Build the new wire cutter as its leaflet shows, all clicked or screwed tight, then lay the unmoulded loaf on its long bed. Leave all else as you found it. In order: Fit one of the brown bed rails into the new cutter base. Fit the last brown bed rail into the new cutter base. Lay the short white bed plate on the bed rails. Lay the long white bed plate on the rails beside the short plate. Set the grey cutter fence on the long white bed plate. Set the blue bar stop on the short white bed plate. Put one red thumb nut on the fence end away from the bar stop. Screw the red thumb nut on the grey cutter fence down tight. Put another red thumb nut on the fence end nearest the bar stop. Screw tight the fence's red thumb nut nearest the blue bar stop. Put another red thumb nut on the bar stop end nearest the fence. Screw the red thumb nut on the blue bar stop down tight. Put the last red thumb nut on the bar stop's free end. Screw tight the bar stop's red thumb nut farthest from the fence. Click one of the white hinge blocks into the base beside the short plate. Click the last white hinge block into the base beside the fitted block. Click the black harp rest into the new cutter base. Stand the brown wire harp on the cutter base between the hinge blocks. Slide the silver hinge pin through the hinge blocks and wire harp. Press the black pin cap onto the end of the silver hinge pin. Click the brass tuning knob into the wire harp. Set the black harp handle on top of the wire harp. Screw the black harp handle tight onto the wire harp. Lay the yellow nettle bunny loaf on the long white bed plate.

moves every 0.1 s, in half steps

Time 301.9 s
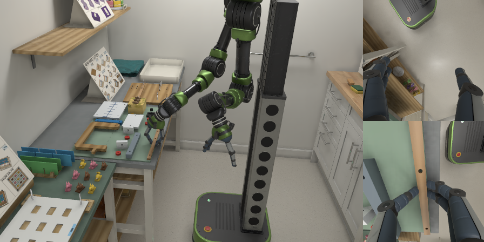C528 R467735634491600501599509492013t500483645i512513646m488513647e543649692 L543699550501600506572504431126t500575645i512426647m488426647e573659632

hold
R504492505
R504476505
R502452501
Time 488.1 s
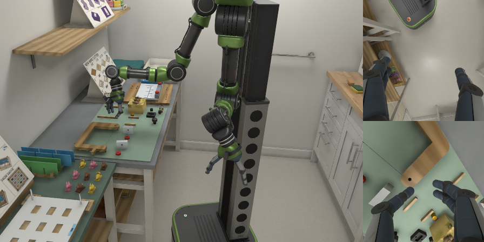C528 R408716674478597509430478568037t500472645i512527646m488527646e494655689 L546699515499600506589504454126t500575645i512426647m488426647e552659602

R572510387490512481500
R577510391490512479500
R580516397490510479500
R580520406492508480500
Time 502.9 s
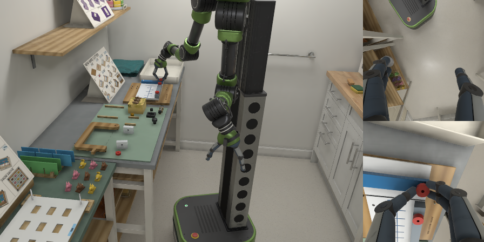C528 R463721833504600502599496511017t500479645i512513646m488513646e511650756 L548699539499600506589504454126t500575645i512426647m488426647e554659625

R504502497501628503500
R504500497502628501500
R503500499502620501500t500512496i500492497m500492497
R503500499504586502500t500504499i500497499m500497499
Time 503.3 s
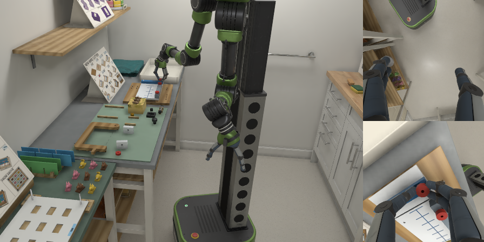C528 R463721833504600498581496442017t500479645i512513646m488513646e512654746 L548699539499600506589504454126t500575645i512426647m488426647e554659625

R503500499504548502500t500499500i500501500m500501500
Rt500498500i500502500m500502500
Rt500497500i500503500m500503500
Rt500496500i500504500m500504500
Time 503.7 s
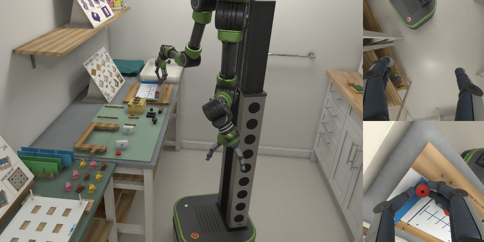C528 R463721833503600499568497427022t500476645i512515646m488516646e512655744 L548699539499600506589504454126t500575645i512426647m488426647e554659625

Rt500493500i500511500m500512500
Rt500495500
Rt500499500m500507500
Ri500503501
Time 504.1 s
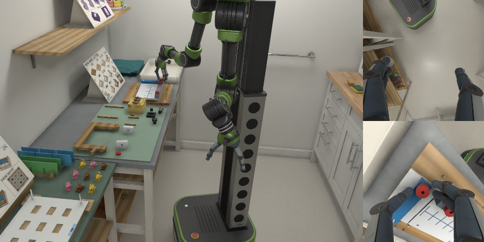C528 R463721833503600499568497426038t500471645i512525646m488526646e513655744 L548699539499600506589504454126t500575645i512426647m488426647e554659625

R501498498500494500500
R503498499500470500500
R503496499499448502500
R510494494500452504500
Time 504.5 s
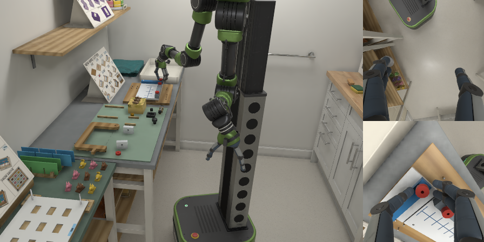C528 R463721833504600499577497436037t500472645i512526647m488526646e513654745 L548699539499600506589504454126t500575645i512426647m488426647e554659625

R517494493503470508500
R523496499502484505500
R527498509501490503500
R533498515499490502500
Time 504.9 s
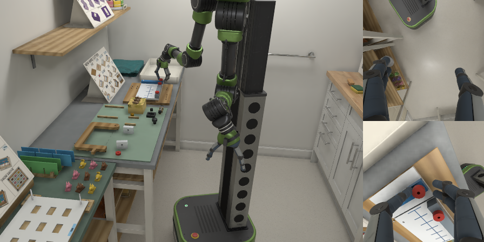C528 R465721833501600501586500448040t500469645i512526647m488526646e515655745 L548699539499600506589504454126t500575645i512426647m488426647e554659625

R538500513500488500500t500504500
R540500501500488500500
R538500488500488500500t500505500
R529500474500488500500t500505500
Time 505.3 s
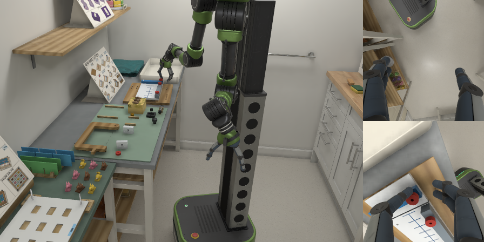C528 R471721834500600501589500454039t500470646i512526647m488526646e517655745 L548699539499600506589503454126t500575645i512426647m488426647e554659625

R520498465500488500500t500505500
R507498461500488500500
R495500461498486499500
R484502467498486499500
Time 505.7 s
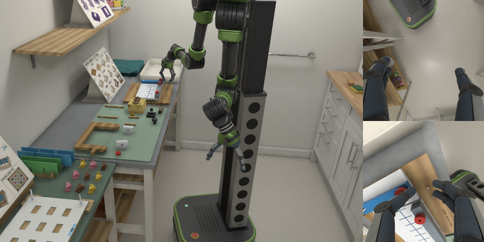C528 R473720829500600501592501461032t500477645i512526647m488526646e519657741 L548699539499600506589504454126t500575645i512426647m488426647e554659625

R474502473498486499500t500498500
R467502485498488499500t500496500
R463500497500488500500t500495500
R466500514500488500500t500493501
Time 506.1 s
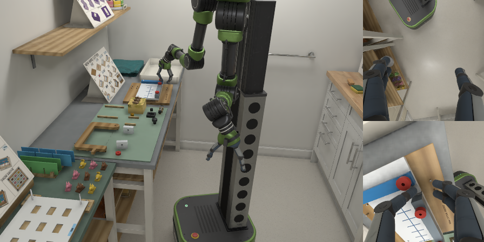C528 R469721826500600500595500468030t500479644i512526647m488526646e517656740 L548699539499600506589504454126t500575645i512426647m488426647e554659625

R471500526500488500500t500491501
R482498536500488500500t500491501
R494498542500488500500
R505498543500488500500t500496501
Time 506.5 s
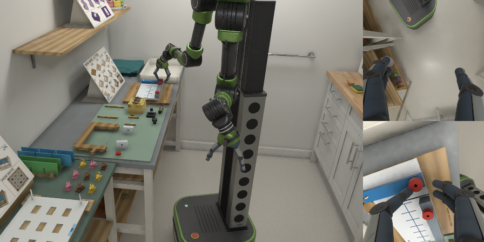C528 R465721830500600500597500475040t500469645i512526647m488526646e515654747 L548699538499600506589504454126t500575645i512426647m488426647e554659625

R514498539500488500500
R524498533500488500500t500502500
R530496525500488500500t500503500
R535496511500488500500t500505500
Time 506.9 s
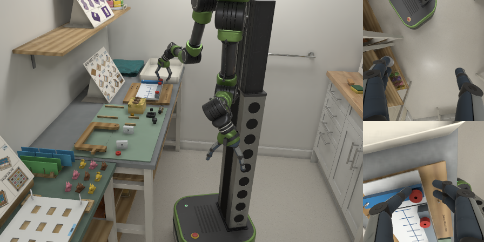C528 R468721836500600500598500482042t500467646i512526647m488526646e514652753 L548699539499600506589504454126t500575645i512426647m488426647e554659625

R537496499500488500500
R533498484500488500500t500505499
R527500474500488500500t500505499
R517500464500488500500t500505499
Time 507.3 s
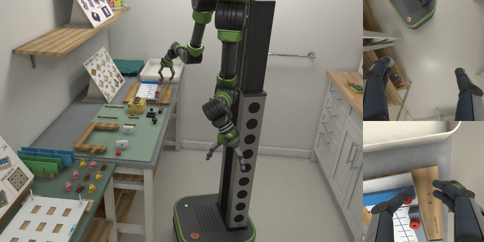C528 R473721836500600501599500489037t500472646i512526647m488526646e516652752 L548699539499600506589504454126t500575645i512426647m488426647e554659625

R508500459500488500500
R493500461500486500500
R484500467500486500500t500498500
R485502477
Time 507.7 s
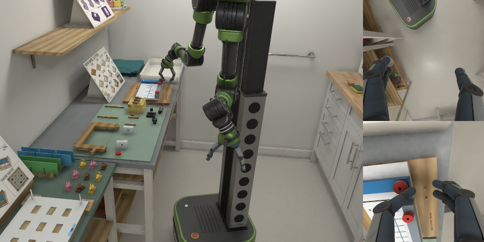C528 R473721829500600501600500496033t500476645i512526647m488526646e517654747 L548699539499600506589504454126t500575645i512426647m488426647e554659625

Rt500496501
R497500496t500495501
Rt500495501
Rt500494501
